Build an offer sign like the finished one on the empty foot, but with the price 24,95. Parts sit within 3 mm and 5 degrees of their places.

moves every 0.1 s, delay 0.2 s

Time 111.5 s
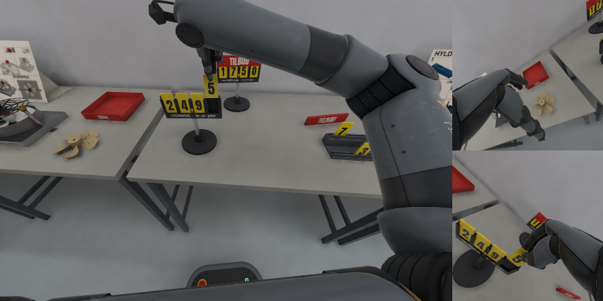C548 R486545366505600509496492600000t516538623i524555624m506554625r486542556e569531314 L363524324498600499507500400096t517513622i529394623m506393625r482393621e372538241

R501500499
hold
hold
R500500499
hold
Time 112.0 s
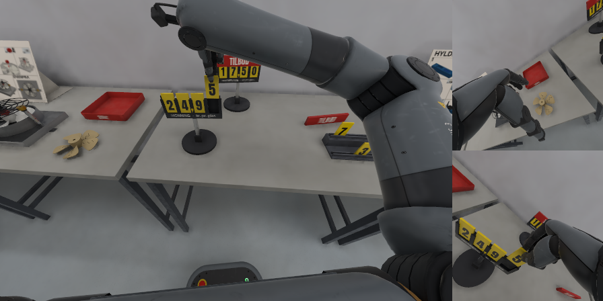C548 R487545366505600509496492600000t516538623i524555624m506554625r486542556e570531314 L363524324498600499507500400096t517513622i529394623m506393625r482393621e372538241

R500500499t501515495
R500501499
hold
R501501500
R501502500
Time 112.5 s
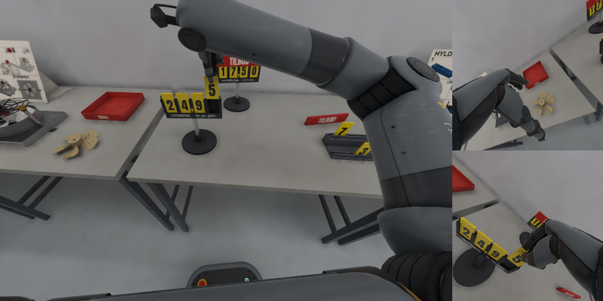C548 R486545365505600509496492600000t516538623i524555624m506554625r486542556e570531314 L363524324498600499507500400096t517513622i529394623m506393625r482393621e372538241

R501502500
R501502500
R500502500
hold
R500500500
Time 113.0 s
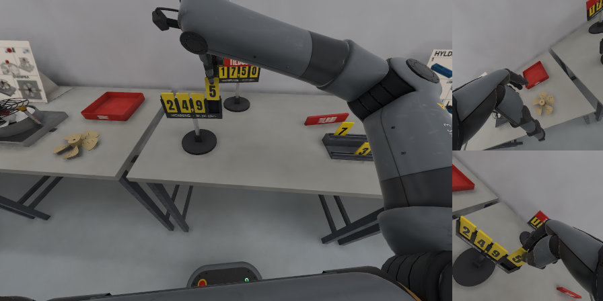C548 R487547365505600509496492600000t516538623i524555624m506554625r486542556e570532314 L363524324498600499507500400096t517513622i529394623m506393625r482393621e372538241

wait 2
R500502500
R500504500
R500506500
R501508500
R501511500
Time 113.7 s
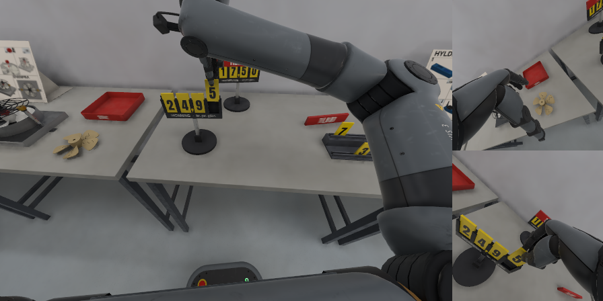C548 R487548365505600509496492600000t516538623i524555624m506554625r486542556e571533314 L363524324498600499507500400096t517513622i529394623m506393625r482393621e372538241

R502512500
R502512500499501500500
R501513499
R501512499
R502510501500500501500
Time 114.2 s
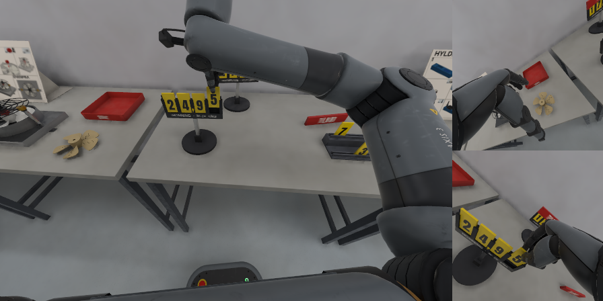C548 R487555365505600508497493600000t516538623i524555624m506554625r486542556e572536314 L363524324498600499507500400096t517513622i529394623m506393625r482393621e372538241

R502508501
R502506500
R501504500
R500502500
R500501500
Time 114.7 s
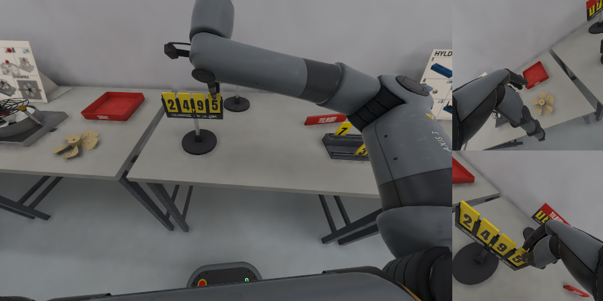C548 R488559366504600508497493600000t516538623i524555624m506554625r486542556e574538314 L363524324498600499507500400096t517513622i529394623m506393625r482393621e372538241

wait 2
Rt501508498i500496499m500496498
Rt501500500i500499500m500499500
Rt500499500i500501500m500501500
Rt500499500i500502500m500502500
Rt500499500i500503500m500503500
Rt500498500i500503500m500503500
Rt500491500i501508500m500510500r500499504
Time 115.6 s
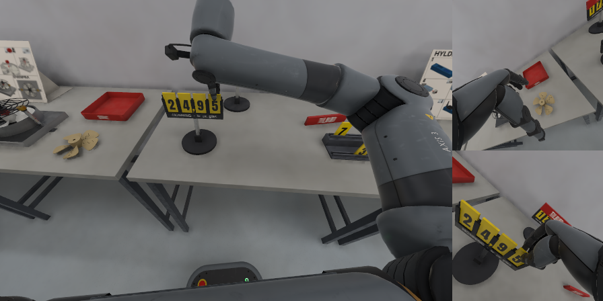C548 R488559366504600508497493600004t516536624i524557624m506556625r486542556e574539314 L363524324498600499507500400096t517513622i529394623m506393625r482393621e372538241

Rt500487499i501513500m500514499r500498506
Rt500488499m500513499r500497507
Rt500492500m500508500r500499506
Rr500500504
Ri500501500r500501503
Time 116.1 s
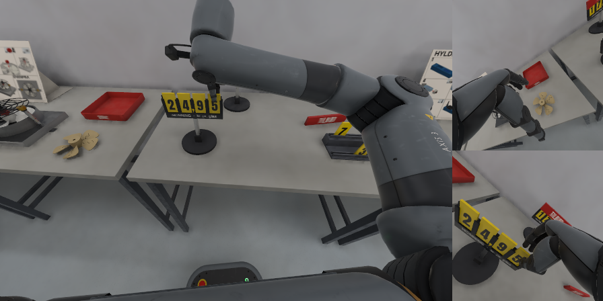C548 R488559366504600508497493600030t516524623i526570624m506570624r487540563e574539314 L363524324498600499507500400096t517513622i529394623m506393625r482393621e372538241

hold
Rr500500501
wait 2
R500496500
R500491500
R500484499
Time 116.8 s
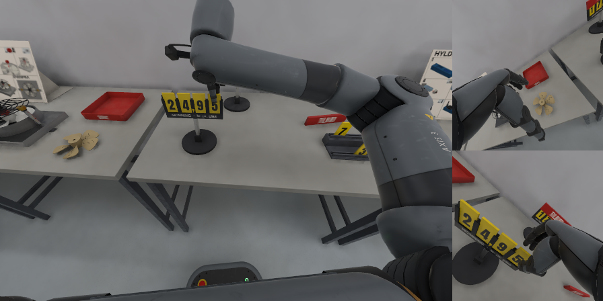C548 R488559366504600508497493600034t516521624i526572624m506572625r487540567e574538314 L363524324498600499507500400096t517513622i529394623m506393625r482393621e372538241

R500479499e496487499
R502474501497504501500
R507473502495507502500
R522481502496505501500
R538493502498503500500
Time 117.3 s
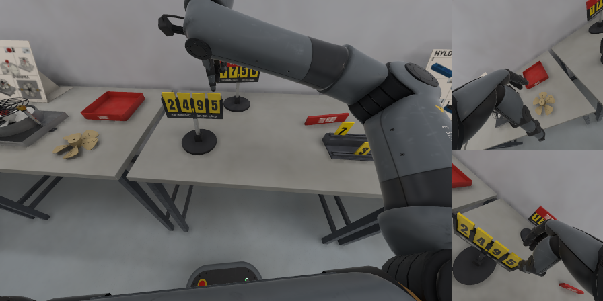C548 R489547366503600504502496600034t516521624i526572624m506572625r487540567e571532314 L363523324498600499507500400096t517513622i529394623m506393625r482393621e372537241

R548501502
R551504503e540506483
R551504503
R551503502
R551505505
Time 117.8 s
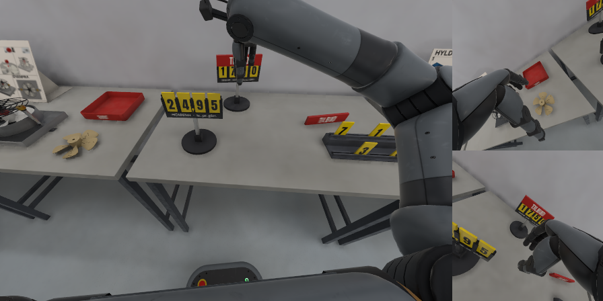C548 R514546367503600502505498600034t516521624i526572624m506572625r487540567e589534306 L363523324498600499507500400096t517513622i529394623m506393625r482393621e372537240

R552508508499499500500
R551511511499498500500e530503474
R549512512500498500500
R546514512500498500500
R545516512500498500500
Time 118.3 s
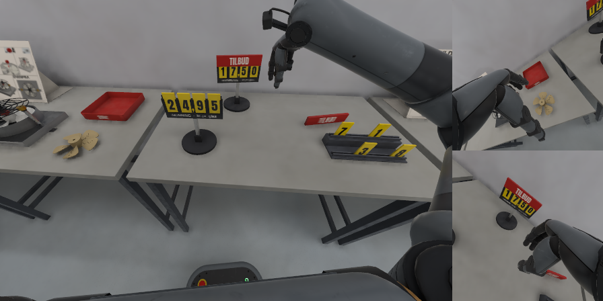C548 R542552372502600501502498600034t516521624i526572624m506572625r487540567e607538292 L363524324498600500507500400096t517513622i529394623m506393625r482393621e372538241

R545516515500498500500
R545517517500497500500
R544518518500497500500
R543518519501497499500
R543518518501497499500
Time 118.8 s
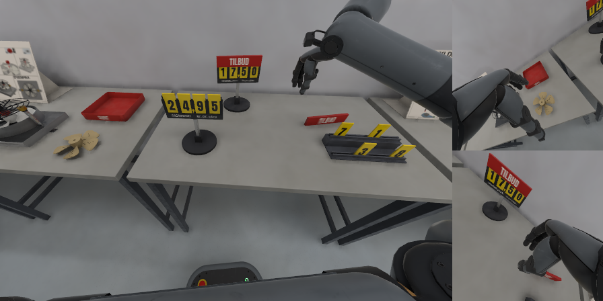C548 R567561380502600501497499600034t516521624i526572624m506572625r487540567e614540283 L363524324498600499507500400096t517513622i529394623m506393625r482393621e372538241

R544519517500497500500
R545519517500497500500e502502497
R544518517500497500500
R544518518501497500500
R543520519501497500500
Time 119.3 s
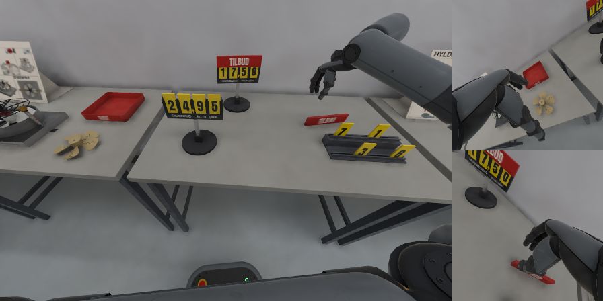C548 R591571390502600501490499600034t516521624i526572624m506572625r487540567e615543281 L363524324498600500507500400096t517513622i529394623m506393625r482393621e372539241

R543522519500497500500
R542525518500497500500
R535532514501498499500
R525538509501499499500
R515538504
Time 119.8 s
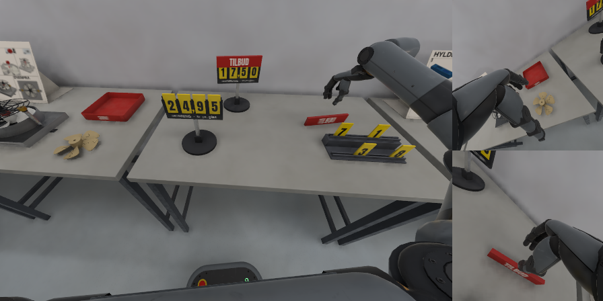C548 R614585399502600502485499599034t516521624i526572624m506572625r487540567e611550289 L363525324498600499507500400096t517513622i529394623m506393625r482393621e372539241

R507535501
R503528500
R502521500
R502514500
R501508500
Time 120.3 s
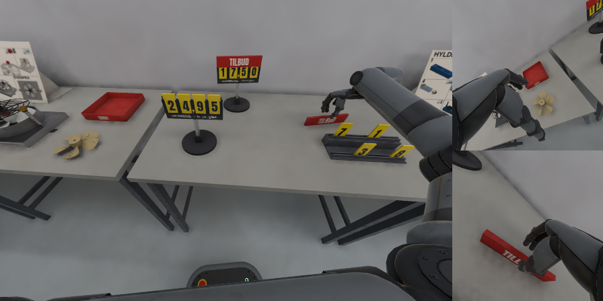C548 R619602401502600502484498599034t516521624i526572624m506572625r487540567e609556290 L363525324498600499507500400096t517513622i529394623m506393625r482393621e372539241

R500503500500499500500
hold
hold
hold
hold
R500500498t500506500i500496500m500495500
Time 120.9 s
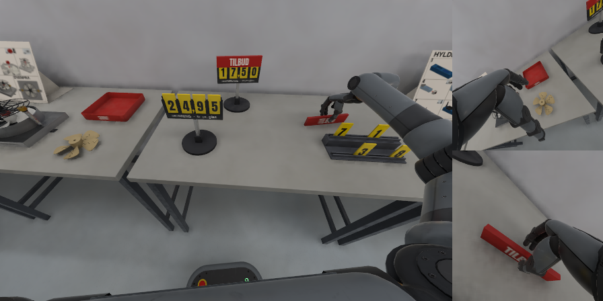C548 R619605400502600502484498599034t516521624i526572624m506572625r487540567e609557290 L363525324498600499507500400096t517513622i529394623m506393625r482393621e372539241

R500500496
Rt500506500i500496500m500495500
Rt500505500i500496500m500495500
Rt500504500i500496500m500495500
Rt500505500i500496500m500495500
Rt500505500i500495500m500494500
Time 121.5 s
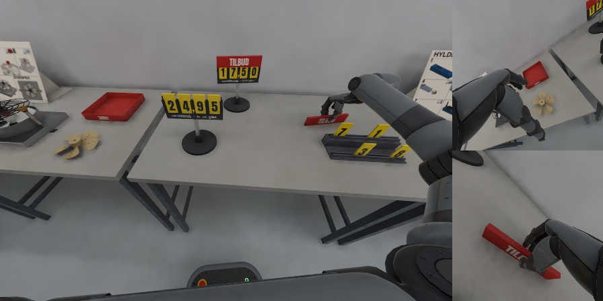C548 R619605400502600502484498599021t516529624i525566625m506565625r487540567e610557289 L363524324498600499507500400096t517513622i529394623m506393625r482393621e372539241

Rt500505500i500496500m500495500
Rt500505500i500495500m500494500
Rt500500499i500495500m500499500
Rt500500499i500495500m500500499
Rt501509498i500497499m500495498
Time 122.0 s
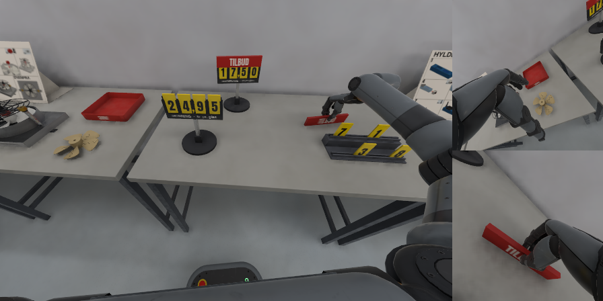C548 R619605400502600502484498599010t516533624i525560625m506559626r487540567e610557289 L363525324498600499507500400096t517513622i529394623m506393625r482393621e372539241

Rt503524493i499492497m500488495r500500498
Rt505535485i499487494m500483492r500500497
Rt505537482i499484493m500482490
Ri499482492m500481490r500500497
Rr500500497
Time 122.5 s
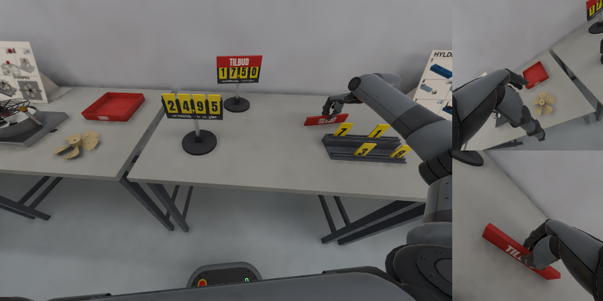C548 R619605400502600502484498599006t516536624i525559625m506558625r487540564e610557289 L363525324498600499507500400096t517513622i529394623m506393625r482393621e372539241

R500498499
R500495499r500500497
R501492499
R500488499
R500484499m500480489r500501497
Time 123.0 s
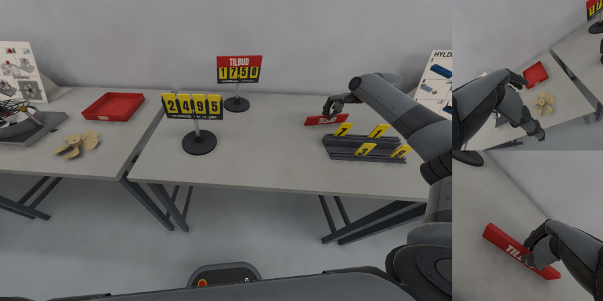C548 R619604399502600502484498599006t516536624i525559625m506558625r487540560e610557288 L363525324498600499507499400096t517513622i529394623m506393625r482393621e372539241

R499480499
R495476498
R490471497
R485464495t506535483r500502499
R481460493
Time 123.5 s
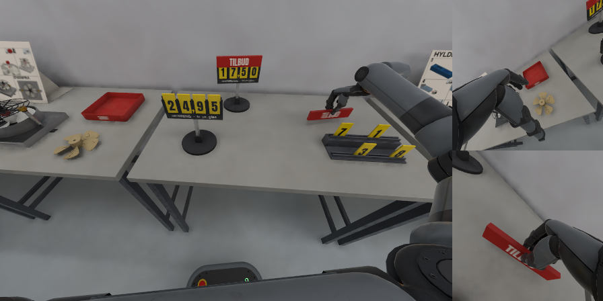C548 R618593398502600502484498599006t516536624i525559625m506558625r487541557e611552287 L363524324498600499507499400096t517513622i529394623m506393625r482393621e372539241

R475461491500501500500
R469466490
R463471490500501500500e503487494
R458473490499502500500
R456475488499502500500
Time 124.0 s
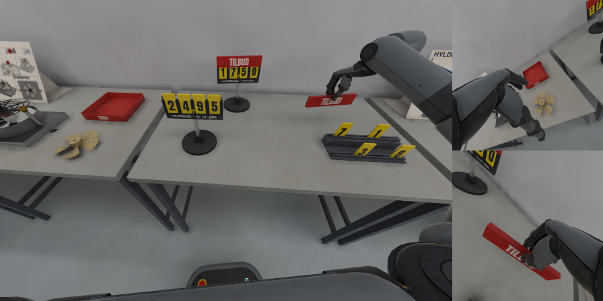C548 R604573394503600502485498599006t516536624i525559625m506558625r486543556e614545284 L363524324498600499507499400096t517513622i529394623m506393625r482393621e372538241

R457475487500502501500
R459476487500502501500
R459475487500502500500
R458476487
R458477487499502500500
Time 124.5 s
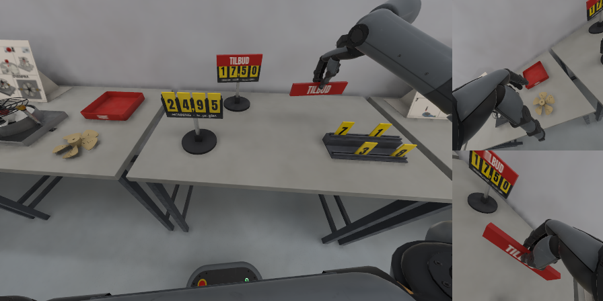C548 R580559388502600502489498599006t516536624i525558625m506558625r486543556e613540284 L363523324498600499507500400096t517513622i529394623m506393625r482393621e372537241

R459477488
R459477488500502501500e489491514
R458478488
R457481488500502500500
R455487489
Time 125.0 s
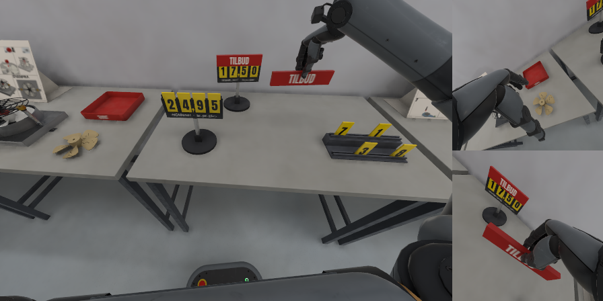C548 R557547381502600502493498600006t516536624i525558625m506558625r486543556e608538291 L363525324498600499507500400096t517513622i529394623m506393625r482393621e372539241

R453489490500502500500
R451491490
R449493490500502500500e474492520
R448496492
R449499493500502500500
